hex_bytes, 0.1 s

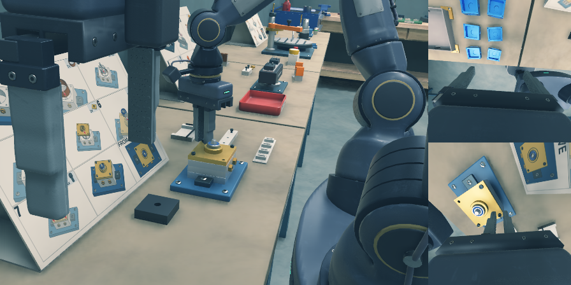R 1 325 860, 4 100 -1, -76 4 65, 14. L -66 119 268, 0 100 0, 28 0 96, 110. Base. Camera 402, 2 36 93, 100 -7 0

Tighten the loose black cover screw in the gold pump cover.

7FF80D8017F37E8575DE8800800800800800800000800800800
